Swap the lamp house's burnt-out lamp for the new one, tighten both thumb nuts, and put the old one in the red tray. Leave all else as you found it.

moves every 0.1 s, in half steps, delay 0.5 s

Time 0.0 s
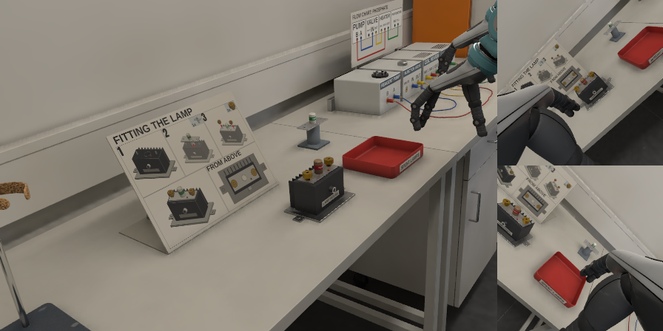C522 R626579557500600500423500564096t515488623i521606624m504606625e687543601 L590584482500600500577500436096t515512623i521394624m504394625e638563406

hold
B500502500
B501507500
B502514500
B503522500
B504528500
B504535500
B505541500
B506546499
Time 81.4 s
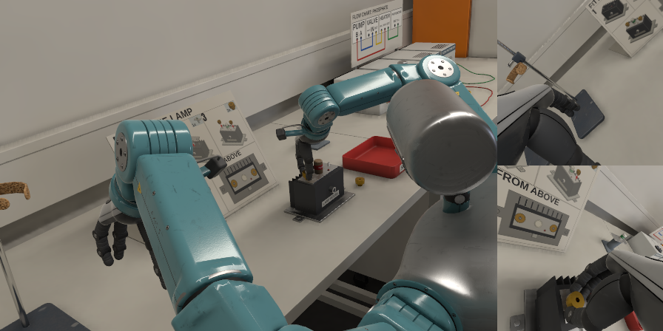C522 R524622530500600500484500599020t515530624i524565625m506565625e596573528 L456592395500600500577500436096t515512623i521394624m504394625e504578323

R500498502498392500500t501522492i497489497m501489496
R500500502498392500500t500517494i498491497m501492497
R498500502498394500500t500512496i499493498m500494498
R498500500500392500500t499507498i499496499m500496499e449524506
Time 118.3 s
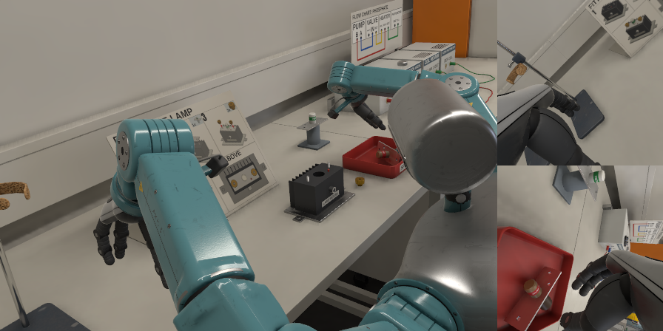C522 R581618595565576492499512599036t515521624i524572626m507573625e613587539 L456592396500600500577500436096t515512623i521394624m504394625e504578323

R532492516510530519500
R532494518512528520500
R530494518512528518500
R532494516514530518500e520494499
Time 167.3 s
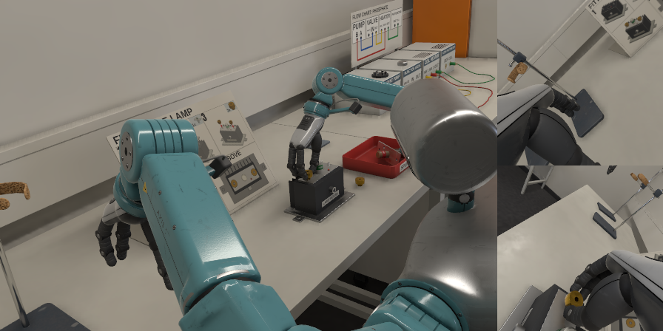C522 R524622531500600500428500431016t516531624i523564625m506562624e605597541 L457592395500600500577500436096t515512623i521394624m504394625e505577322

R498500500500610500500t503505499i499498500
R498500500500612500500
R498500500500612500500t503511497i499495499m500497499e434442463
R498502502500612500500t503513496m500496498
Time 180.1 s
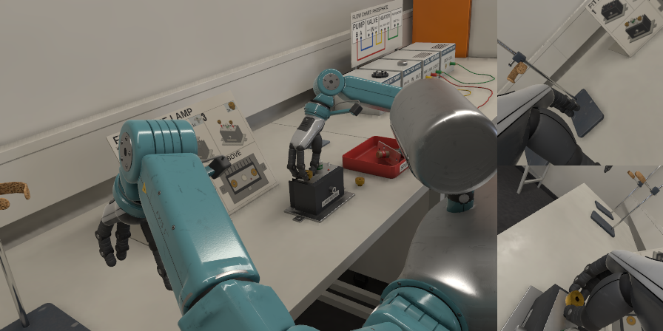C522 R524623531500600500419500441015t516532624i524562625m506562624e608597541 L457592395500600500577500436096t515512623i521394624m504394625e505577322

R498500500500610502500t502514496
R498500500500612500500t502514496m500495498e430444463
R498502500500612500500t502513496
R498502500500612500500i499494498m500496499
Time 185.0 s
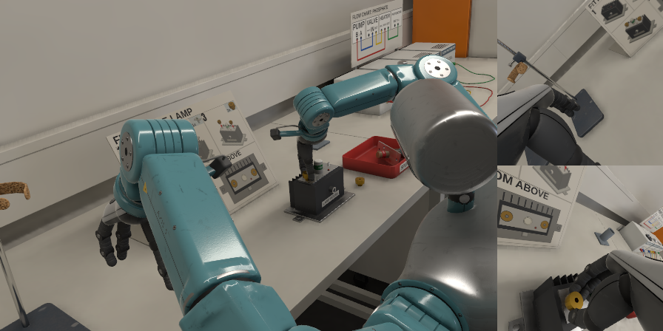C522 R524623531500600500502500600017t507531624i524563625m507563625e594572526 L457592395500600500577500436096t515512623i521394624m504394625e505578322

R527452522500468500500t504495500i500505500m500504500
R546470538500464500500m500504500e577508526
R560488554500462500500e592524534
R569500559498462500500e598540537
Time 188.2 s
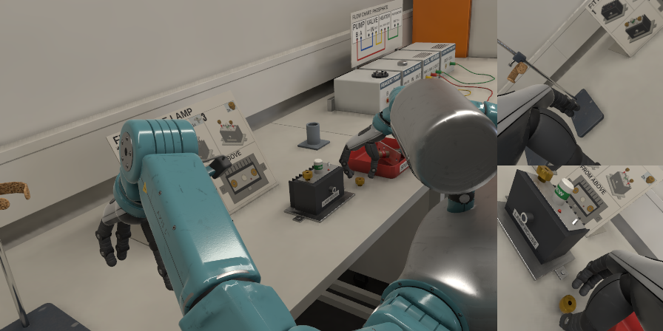C522 R561640562500600500407500537038t515520625i524573625m507573625e652609536 L457592395500600500577500436096t515512623i521394624m504394625e505577322

R500500500
Rt500505500i500497500m500496500
Ri500496500m500495500
Rt500505500i500496500m500495500
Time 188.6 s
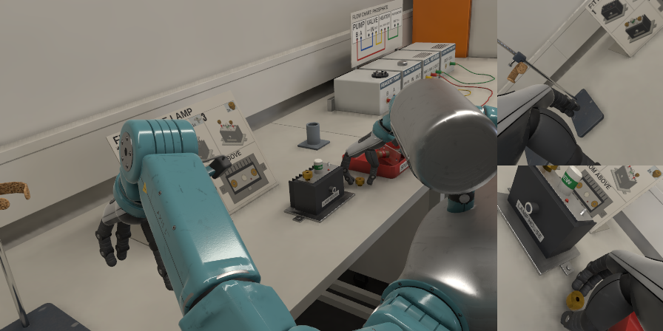C522 R561645562500600500407500537034t515523624i524572625m507572625e653610536 L457592395500600500577500436096t515512623i521394624m504394625e505577322

Rt500505500i500496500m500495500
Rt500505500i500496500m500495500
Rt500505500i500496500m500495500
Rt500500499i500496500m500499500
Rt500499499i500496500m500500499
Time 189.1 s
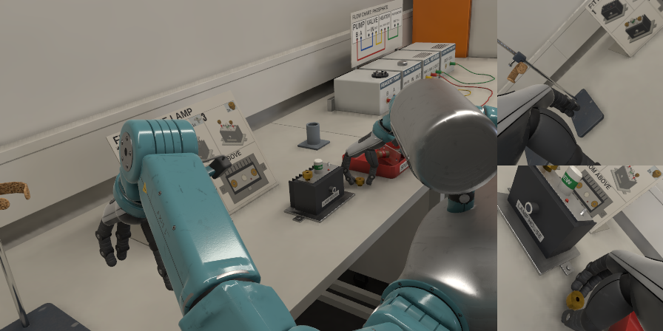C522 R561645562500600500407500537027t515526625i524569625m507568625e653610536 L457592395500600500577500436096t515512623i521394624m504394625e505577322

Rt500505499i500499500m500497499
Rt501512498i499499499m499495498
Rt501513497i499498499m499494498
Rt501510497i499497499
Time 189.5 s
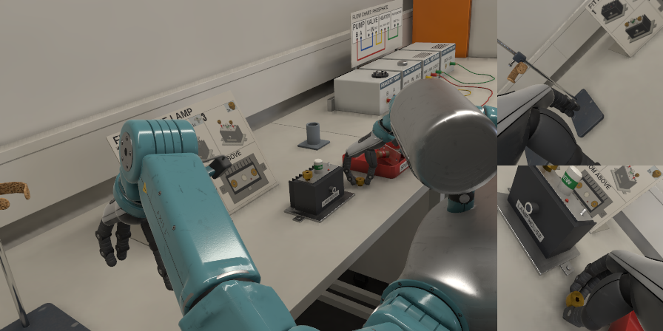C522 R561645562500600500407500537019t515530625i524565625m507564626e653610536 L457592395500600500577500436096t515512623i521394624m504394625e505577322

Ri499496499m500494498
R500496500500498500500t500509498
R500480500500494500500
R500462500500488500500
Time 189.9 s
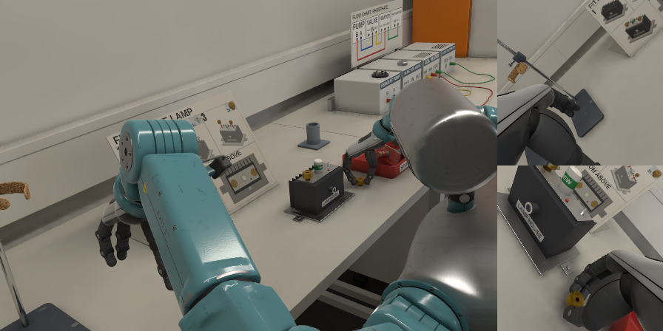C522 R561645562500600500407500537018t515531624i524564625m506564625e653610536 L457592395500600500577500436096t515512623i521394624m504394625e505577322

R500442498500482500500e488480502
R500424498500478500500e482470502
R498410498500472500500
R491410495500470500500
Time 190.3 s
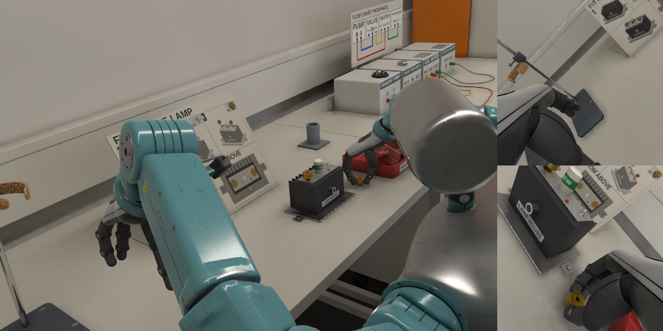C522 R561645562500600500407500536018t515531624i523564625m506563625e653610536 L457592395500600500577500436096t515512623i521394624m504394625e505577322

R475416487500468500500t500511497i500495499m500494498
R461432477500466500500t500512496m500493497
R442458466500466500500t500513496i499494498
R428482463500468500500m500492497e436468508
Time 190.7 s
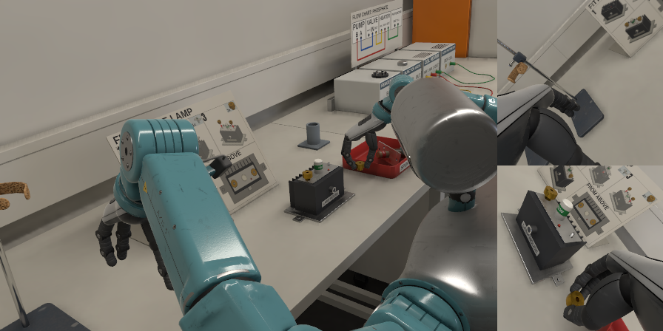C522 R561631561500600500402500522018t515531625i523564625m506563625e650606536 L457592394500600500577500436096t515512623i521394624m504394625e505577322

R428496465500474500500e441470505
R440502468500480500500
R461512477500486500500
R477518487500492500500
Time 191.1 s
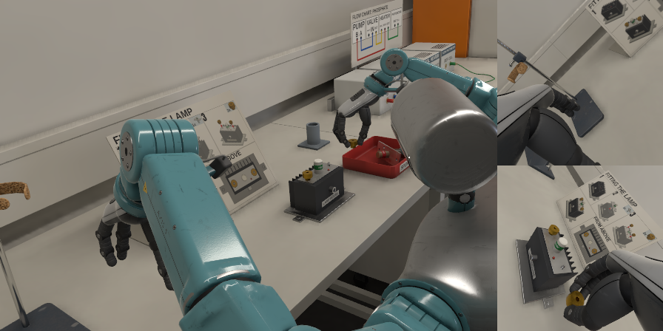C522 R555614558500600500400500497017t515532624i524564625m506563625e641598538 L457592394500600500577500436096t515512623i521394624m504394625e505577322

R489520493
R497518496
hold
hold
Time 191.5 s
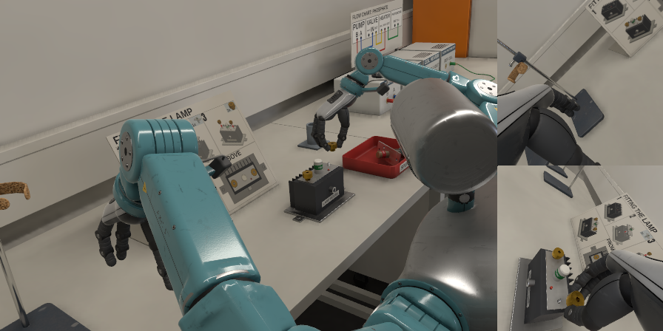C522 R541614550500600500402500479017t515531624i524564625m506563625e628592540 L457592394500600500577500436096t515512623i521394624m504394625e505577322

hold
R500508502
R499516504
R499516504
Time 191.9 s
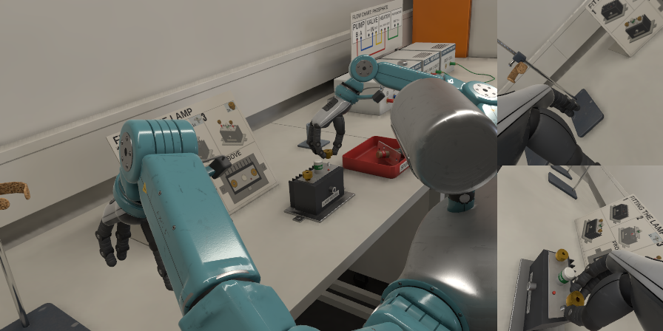C522 R539618549500600500403500477017t515531624i524564625m506563625e626593540 L457592394500600500577500436096t515512623i521394624m504394625e505577322

R500512502
R500510500
R500510500500506500500
R500510500500544500500t501509498i500497500m500494498
R500504500500584500500t500510497i500496499
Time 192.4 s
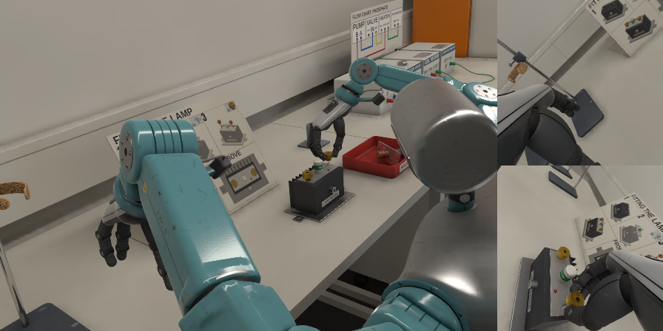C522 R539620549500600500403500477017t515531624i524564625m506563625e627594541 L457592395500600500577500436096t515512623i521394624m504394625e505577322

R500502502500602500500t500512497m499494498e526474487
R500502502500606500500t501514496i499495498m499493497
R498502502500608500500
R498502502500610500500
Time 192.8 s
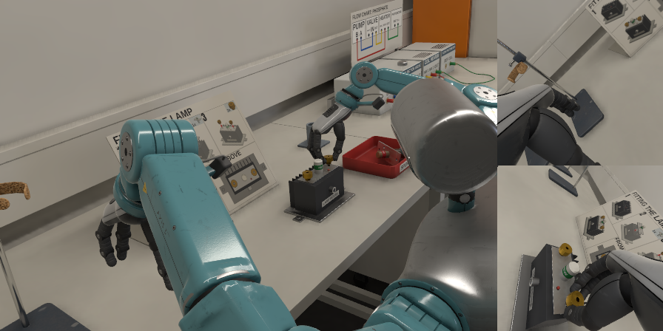C522 R539622549500600500402500478017t515531624i524564625m507563625e627595541 L457592394500600500577500436096t515512623i521394624m504394625e505577322

R498502502502612500500i499496499e436446484
R498502502502612500500
R498502504500612500500e409450472
R498502504500614500500
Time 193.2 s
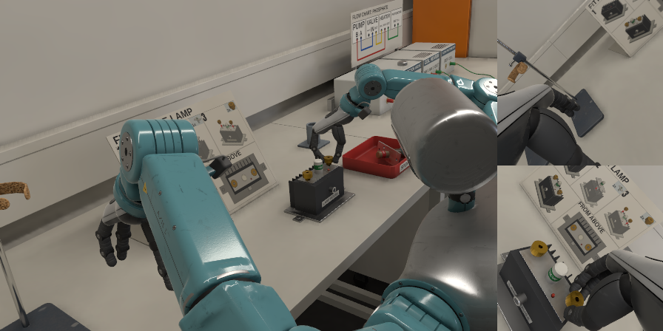C522 R539622549501600500411501545017t515531624i524563625m506562625e632591539 L457592394500600500577500436096t515512623i521394624m504394625e505577322

R499502504500614500500
R499504504500610498500e406480464
R499502504500574498500
R499502504500532500500e474488483
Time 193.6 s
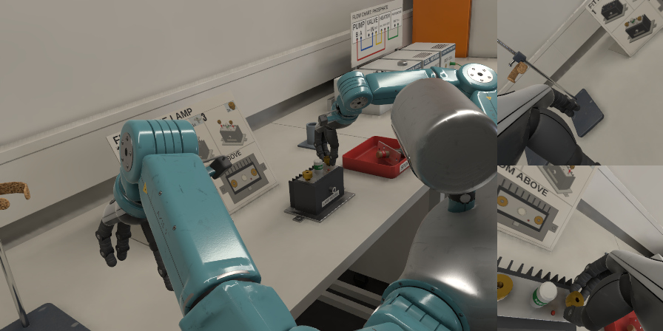C522 R539622549500600500472500596017t515530625i524563625m506562625e619581536 L457592394500600500577500436096t515512623i521394624m504394625e505577322

hold
R500502502
R500502502500496498500t504513497i499498500m500496499
R499502504498462500500t502505499i500499500m500498500
